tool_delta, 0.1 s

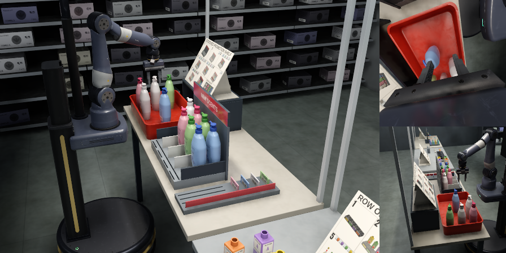R -208 717 2129, 0 100 0, -94 0 -33, 50. Base. Camera 1799, 0 43 90, 100 1 0

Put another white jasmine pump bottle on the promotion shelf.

R444506501500499500500 B500500500
